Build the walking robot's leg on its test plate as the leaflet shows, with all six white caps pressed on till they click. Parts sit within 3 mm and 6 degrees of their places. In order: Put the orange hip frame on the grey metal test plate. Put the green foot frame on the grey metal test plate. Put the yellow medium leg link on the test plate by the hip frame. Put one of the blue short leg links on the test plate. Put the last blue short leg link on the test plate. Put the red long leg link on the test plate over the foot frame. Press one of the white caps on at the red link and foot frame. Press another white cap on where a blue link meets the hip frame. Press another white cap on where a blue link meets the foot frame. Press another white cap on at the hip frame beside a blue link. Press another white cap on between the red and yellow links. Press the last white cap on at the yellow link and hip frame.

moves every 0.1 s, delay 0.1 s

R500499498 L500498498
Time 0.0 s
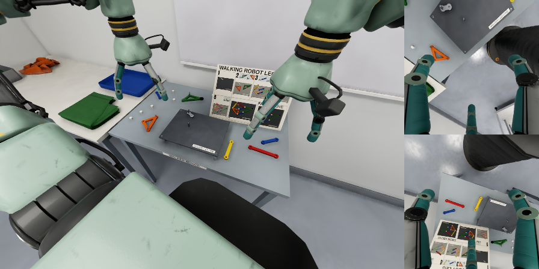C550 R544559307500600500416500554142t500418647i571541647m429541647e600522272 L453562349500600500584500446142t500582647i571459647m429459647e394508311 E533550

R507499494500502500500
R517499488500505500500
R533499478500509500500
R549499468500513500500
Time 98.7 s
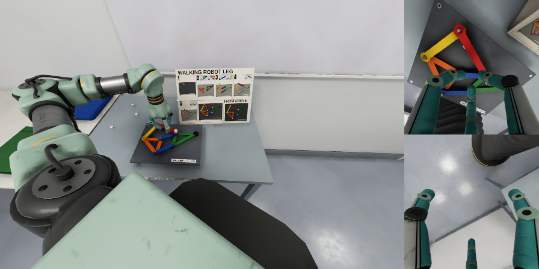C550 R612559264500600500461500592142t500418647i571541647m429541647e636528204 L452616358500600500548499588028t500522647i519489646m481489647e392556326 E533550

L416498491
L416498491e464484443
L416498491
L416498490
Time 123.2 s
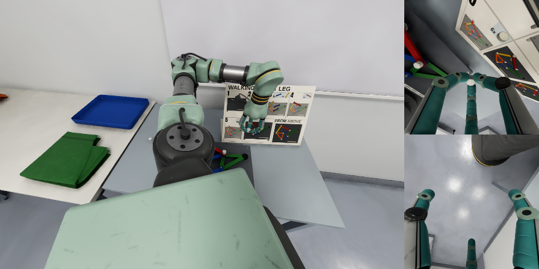C548 R606560177500600500535500594142t500418647i571541647m429541647e581529117 L551610355500600500533500595011t500511646i512493646m487492646e483554374 E576548

B462508529
B455510534
B457509532
B468507524
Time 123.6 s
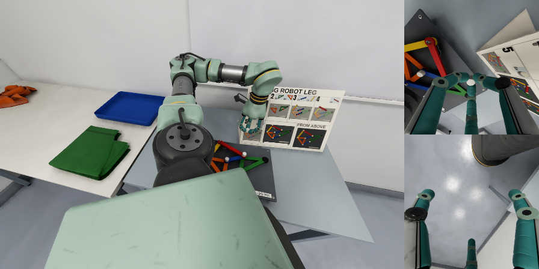C548 R604559177500600500535499594142t500418647i571541647m429541647e583529116 L550609355500600500533500595011t500511646i512493646m487492646e486554374 E576548

B484504512
B491504507
L509501498500500501500 B484509512
B469517521
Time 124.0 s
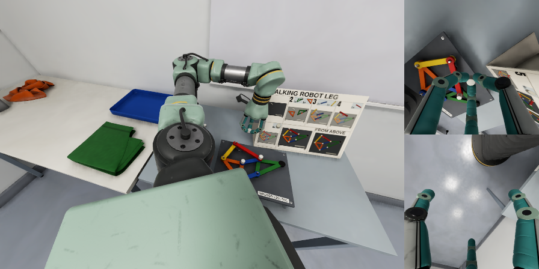C548 R607561177499600500535500594142t500418647i571541647m429541647e582529117 L552610355500600500533500594011t500511646i512493646m487492646e485554374 E576548

B458523527
B452525530
Lt500487493i482509489m519511487 B453524530
B460521525
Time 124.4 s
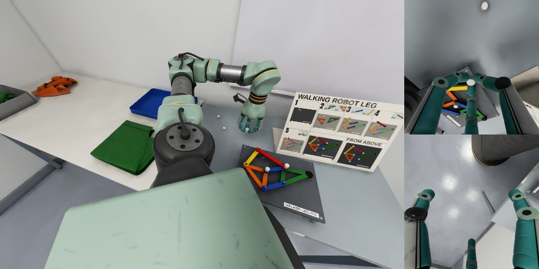C548 R604559177501600500534500594142t500418647i571541647m429541647e584528114 L550610355501600500532500595011t500511646i512493646m487492646e487553372 E576548

B473515518
B488507509
hold
hold
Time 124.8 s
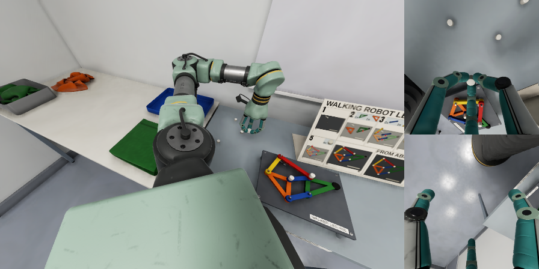C548 R607559177500600500535500594142t500418647i571541647m429541647e584529116 L553610355501600500533500595011t500512646i512493646m487493646e486554373 E576548

hold
hold
hold
hold
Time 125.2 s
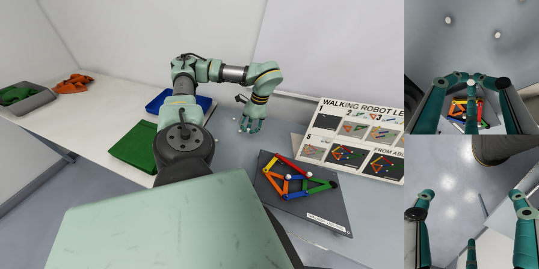C548 R605560178500600500535500594142t500418647i571541647m429541647e582529118 L551610355500600500532500595011t500512646i512493646m487493646e482554374 E576548

hold
hold
hold
hold
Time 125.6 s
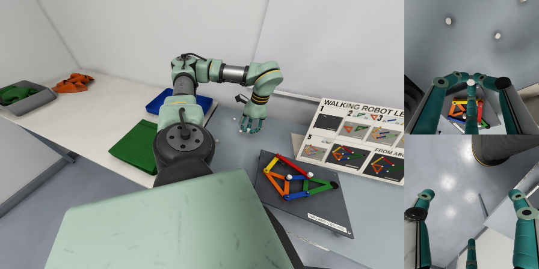C548 R606560178500600500535500594142t500418647i571541647m429541647e582529117 L551610355500600500532500595011t500512646i512493646m487493646e483554374 E576548

hold
E499500
E486500
E458500
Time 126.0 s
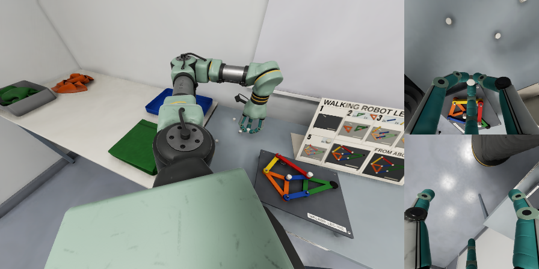C548 R606560178500600500534500594142t500418647i571541647m429541647e582529118 L551610355500600500532500595011t500512646i512493646m487493646e482554374 E576548

E424501
E397501
E385501
E393501
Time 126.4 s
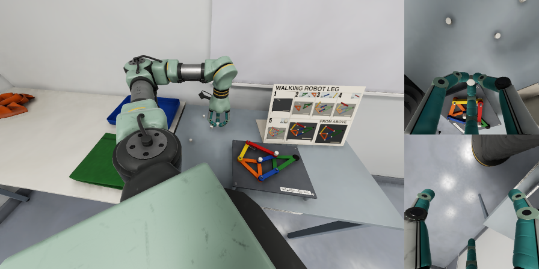C548 R617560214500600500503500600142t500418647i571541647m429541647e613529149 L508610365500600500501500600011t500512646i512493646m487493646e438554361 E557548

E418501
hold
hold
hold
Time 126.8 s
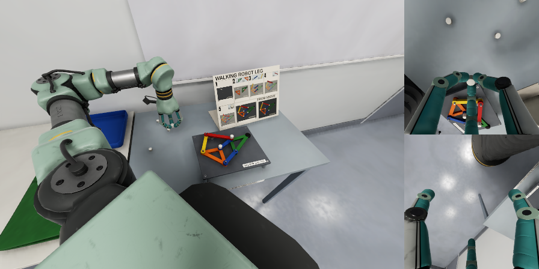C548 R615560253500600500470500595142t500418647i571541647m429541647e633529191 L463610360500600500467500595011t500512646i512493646m487493646e398554333 E538548

hold
hold
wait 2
L509500496500503500500
L520500493500506500500
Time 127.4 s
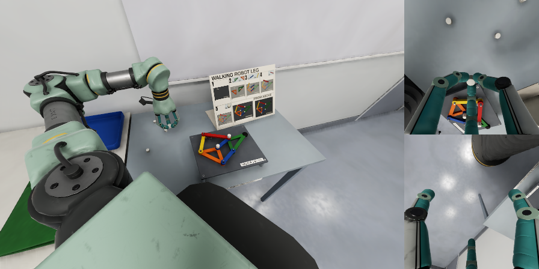C548 R615560255500600500468500595142t500418647i571541647m429541647e634529193 L461610360500600500466500594011t500512646i512493646m487493646e396554331 E537548

L538502487500510500500
L554503483500513500500
L569505478500515500500
L578506475500516500500
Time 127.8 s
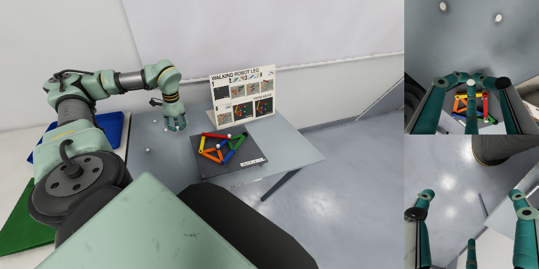C548 R615560255500600500468500595142t500418647i571541647m429541647e634529193 L471611357500600500475500597011t500512646i512493646m487493646e403555337 E537548

L583506473500516500500
L585506472500517500500
L585506472500517500500
L585506472500517499500
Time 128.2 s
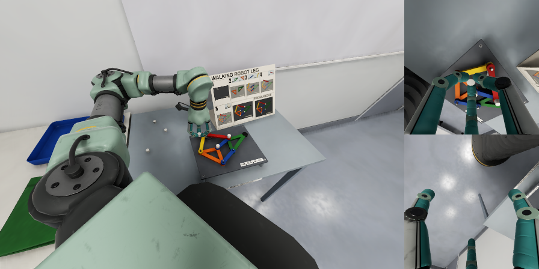C548 R615560255500600500468500595142t500418647i571541647m429541647e634528193 L499613348500600500494500600011t500512646i512493646m487493646e426559350 E537548

L583506473500516499500
R499499499 L578507474500514499500
L563511479501511500500
L545515484501509500500
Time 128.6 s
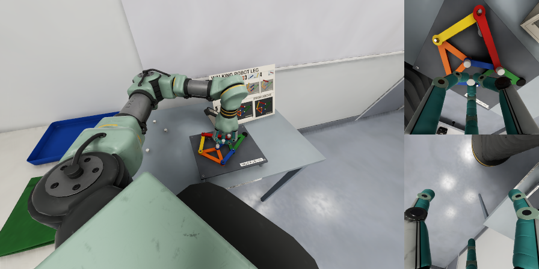C548 R615560255500600500468500595142t500418647i571541647m429541647e633528193 L522615342500600500510501600011t500512646i512493646m487493646e453561356 E537548

L525512490
L511507495500503499500t499487493i482510488m519510488
hold
hold
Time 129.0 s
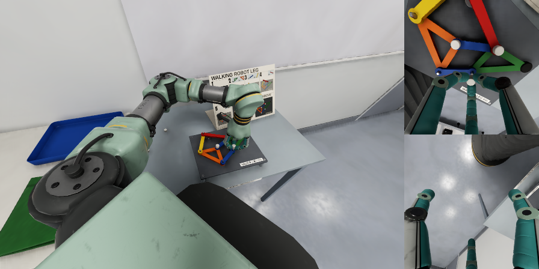C548 R614560255500600500468500595142t500418647i571541647m429541647e633529193 L534619338499600500517500598011t500512646i512493646m487492646e466563356 E537548

hold
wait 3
L498499500
hold
hold
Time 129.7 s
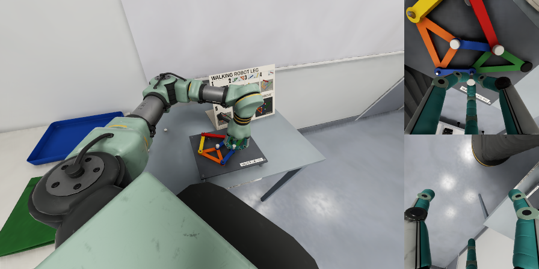C548 R614560255500600500468500595142t500418647i571541647m429541647e633529193 L534620338500600500517500598011t500512646i512493646m487492646e466564355 E537548

hold
L499502500
L499505500
L499508500
L499509500
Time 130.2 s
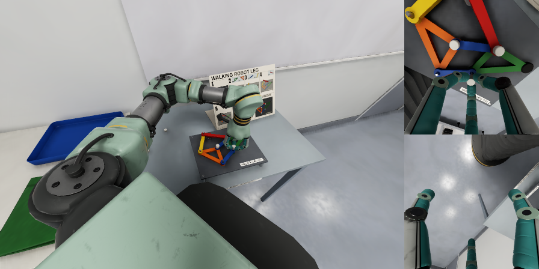C548 R614560255500600500468500595142t500418647i571541647m429541647e633529193 L534620338500600500518500598011t500512646i512493646m487492646e466564355 E537548

L500508500
L500507500
L499506500
L499506499t499487493i482509489
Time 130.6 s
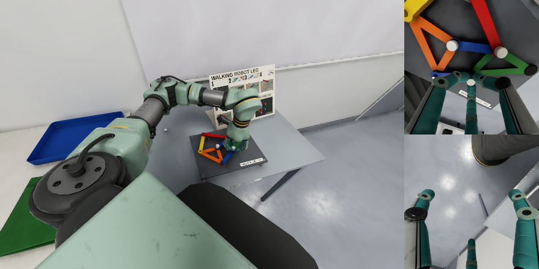C548 R614560255500600500468500595142t500418647i571541647m429541647e633529193 L534623338500600500518500598011t500512646i512493646m487492646e466566355 E537548

L499506499
L499506500
L499506500
L499508500
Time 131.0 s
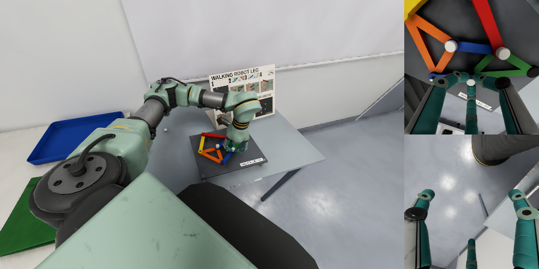C548 R614560255500600500468500595142t500418647i571541647m429541647e633529193 L534625338500600500517500598010t500512646i512493646m487492646e466567355 E537548

L499508500
L499508500
hold
hold
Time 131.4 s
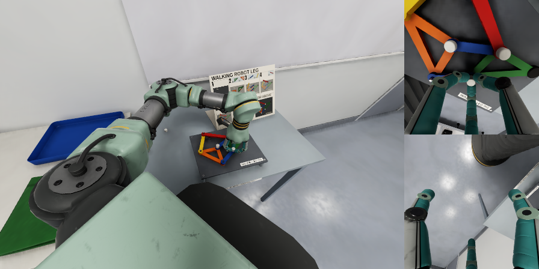C548 R615560255500600500468500595142t500418647i571541647m429541647e634529194 L534626339500600500517500598010t500512646i511494645m487492645e466568356 E537548

L498503499t500493497i491504496m510506495
L498500499t500501500i500500501m501500500
L498499499t500502500i501499500m499499500
L498498500t500503500i502499500m498499500
Lt500503500i503498500m497498500
Lt500506500i505497501m495497500
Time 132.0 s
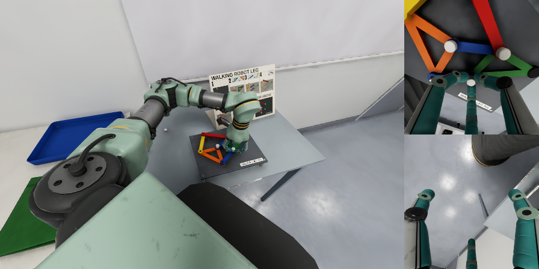C548 R615560255500600500468500595142t500418647i571541647m429541647e633529193 L534626338500600500518500598015t500514646i513493645m485491646e466568355 E537548

L499498499t500506500i506496501
Li506496501m498499500
Li505497501m500500501
Li504498501
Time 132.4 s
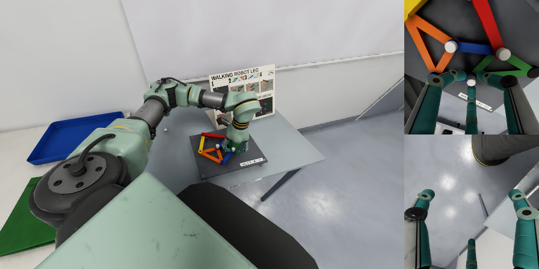C548 R614560255500600500468500595142t500418647i571541647m429541647e633529193 L534626338500600500517500598027t500521646i518489646m481489646e466567355 E537548

L499497500
L498488500i499501500
L493477500t500501500
L473473502
